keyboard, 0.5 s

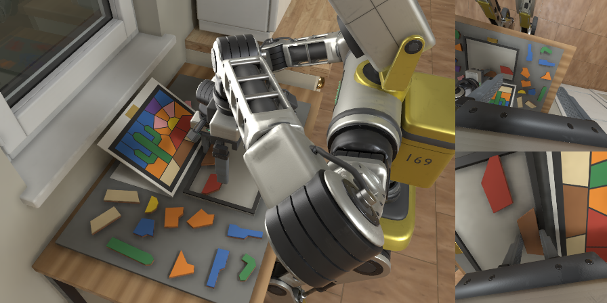R -38 788 703, 0 100 0, -94 0 33, 34. L 14 509 447, 0 100 0, -33 0 -94, 110. Base. Camera 839, 0 75 66, 100 0 0

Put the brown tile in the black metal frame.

R> f7 w1 k1 e1 x3
